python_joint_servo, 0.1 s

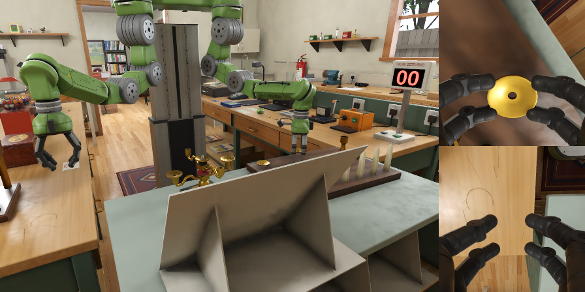R joints 47 -12 74 51 119 149 -18, 372 -508 1030, 0 0 -100, 0 100 0, 29, tips 18 -23 147, 18 22 147, -18 22 147, -18 -22 147. L joints 20 -30 85 38 37 -114 -24, 438 329 921, 0 0 -100, -75 66 0, 33, tips 18 25 130, 18 -24 129, -18 -23 129, -18 23 130. Torso joints 816. Base. Camera 1216 -419 1321, -84 42 -33, 45 89 -2
right.servo_j([0.818, -0.213, 1.296, 0.892, 2.075, 2.602, -0.313])
right.gripper.move(0.029)
right.move_thumb(0.018, -0.023, 0.147)
right.move_index(0.018, 0.022, 0.147)
right.move_middle(-0.018, 0.022, 0.147)
right.move_ring(-0.018, -0.022, 0.147)
left.servo_j([0.352, -0.527, 1.486, 0.660, 0.652, -1.981, -0.425])
left.gripper.move(0.033)
left.move_thumb(0.018, 0.025, 0.130)
left.move_index(0.018, -0.024, 0.129)
left.move_middle(-0.018, -0.023, 0.129)
left.move_ring(-0.018, 0.023, 0.130)
torso.move(0.816)
base.move(0.000, 0.000, 0.000)

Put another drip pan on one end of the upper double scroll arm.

right.servo_j([0.818, -0.213, 1.303, 0.886, 2.071, 2.607, -0.318])
right.gripper.move(0.030)
right.move_thumb(0.018, -0.023, 0.146)
right.move_index(0.018, 0.023, 0.147)
right.move_middle(-0.018, 0.023, 0.147)
right.move_ring(-0.018, -0.023, 0.147)
left.servo_j([0.247, -0.501, 1.497, 0.664, 0.684, -2.042, -0.288])
left.gripper.move(0.019)
left.move_thumb(0.018, 0.020, 0.128)
left.move_index(0.018, -0.013, 0.125)
left.move_middle(-0.018, -0.013, 0.125)
left.move_ring(-0.018, 0.012, 0.125)
torso.move(0.814)
